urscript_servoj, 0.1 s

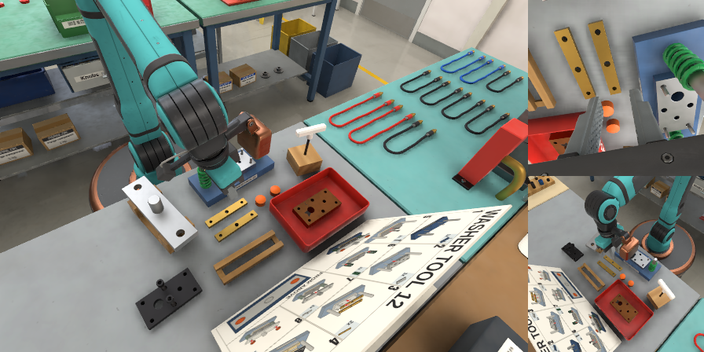R joints -4 -8 111 12 78 -97, 558 80 88, -3 21 -98, -99 -14 0, 30. Camera 892 -63 575, -51 37 -77, 52 85 6
servoj([-0.0656, -0.1457, 1.9382, 0.2169, 1.3688, -1.6906])
rq_move(186)

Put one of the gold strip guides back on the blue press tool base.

servoj([-0.0508, -0.1255, 1.9749, 0.1988, 1.3106, -1.7132])
